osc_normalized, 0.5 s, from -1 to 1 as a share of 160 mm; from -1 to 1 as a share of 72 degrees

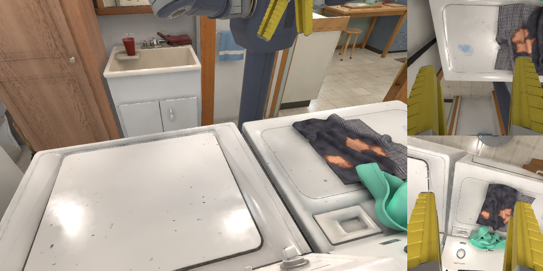R 380 -233 313, 0 0 -100, 8 100 0, 110. L 710 174 286, 0 0 -100, -8 -100 0, 110. Camera 901 -733 497, -70 32 -63, 42 91 -1

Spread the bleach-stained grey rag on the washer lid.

[0.065, 0.050, -0.149, 0.000, 0.000, -0.257, -0.69, 0.000, 0.000, 0.000, 0.000, 0.000, 0.000, -1.00]
